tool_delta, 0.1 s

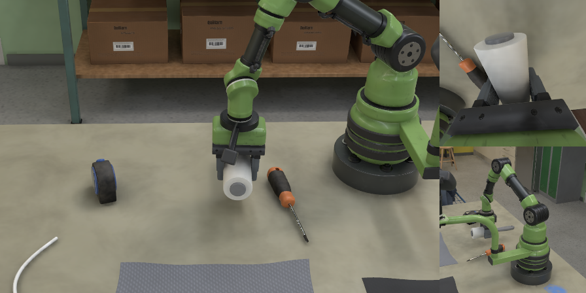R 49 691 995, 0 100 0, -100 0 0, 51. Camera 756, 1 54 84, 100 -2 0

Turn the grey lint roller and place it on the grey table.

R500500497500500500490
